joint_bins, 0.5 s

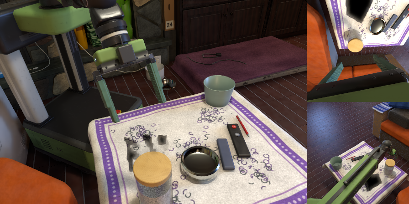R joints 33 71 0 -60 0, 654 -391 340, 42 -27 -86, 54 84 0, 110. Torso joints 471. Camera 885 -734 649, -40 71 -59, 89 44 -7

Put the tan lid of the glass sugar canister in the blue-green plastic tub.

128 128 128 128 128 255 88
